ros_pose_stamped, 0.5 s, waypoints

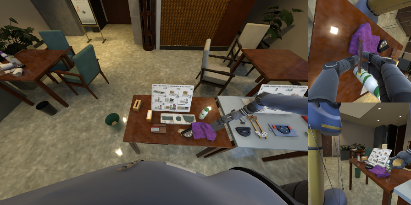R 585 -571 877, -14 57 -81, -23 77 59, 2, tips 0 -12 176, 15 13 178, -15 13 178. Base. Camera 129 -5 1741, 59 5 -80, 8 -100 -1
pose: {position: {x: 0.5852, y: -0.5706, z: 0.8775}, orientation: {x: 0.131, y: -0.941, z: -0.310, w: 0.031}}
gripper: {position: 0.0025}
thumb: {thumb_x: 0.0000, thumb_y: -0.0120, thumb_z: 0.1757}
index: {index_x: 0.0152, index_y: 0.0128, index_z: 0.1778}
middle: {middle_x: -0.0152, middle_y: 0.0131, middle_z: 0.1775}
base: {forward: 0.0000, left: 0.0000, turn_left: 0.000}

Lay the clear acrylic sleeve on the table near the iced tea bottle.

pose: {position: {x: 0.5825, y: -0.5612, z: 0.8643}, orientation: {x: 0.128, y: -0.930, z: -0.342, w: 0.031}}
gripper: {position: 0.0000}
thumb: {thumb_x: 0.0000, thumb_y: 0.0087, thumb_z: 0.1650}
index: {index_x: 0.0152, index_y: -0.0051, index_z: 0.1699}
middle: {middle_x: -0.0152, middle_y: -0.0031, middle_z: 0.1705}
